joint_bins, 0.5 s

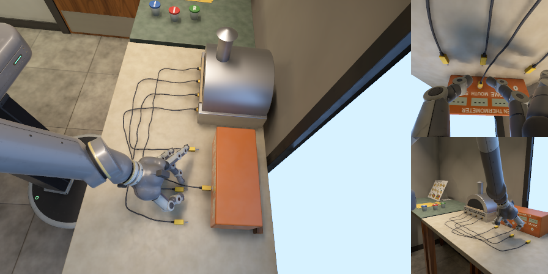R joints 50 52 34 117 13 -14 -139, 653 -130 71, 58 10 -81, -16 99 1, 29, tips 0 -27 176, 30 125 157, 0 25 178, -30 123 159. Torso joints 905. Camera 699 -285 738, 1 46 -89, 99 15 9

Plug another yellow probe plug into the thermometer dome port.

136 130 132 135 131 122 122 48 128 128 128 128 128 128 128 128 128 128 128 128 128
